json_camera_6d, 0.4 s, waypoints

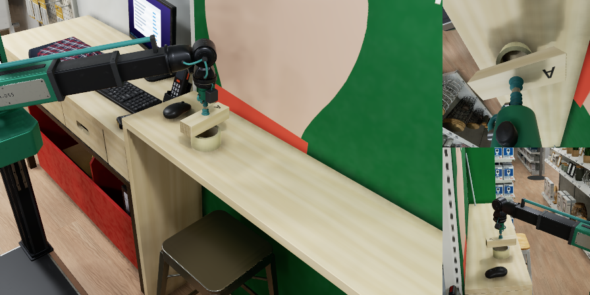R -47 -102 1471, 0 83 56, 76 -37 54, 0. Camera 846, 0 -83 -56
{"arm": {"position": [-0.047, -0.102, 1.471], "rotation": [-0.652, -0.424, 0.628, 0.758, -0.365, 0.541], "gripper": 0.000}}

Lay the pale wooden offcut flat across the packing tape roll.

{"arm": {"position": [-0.046, -0.094, 1.475], "rotation": [-0.653, -0.424, 0.628, 0.758, -0.365, 0.541], "gripper": 0.000}}
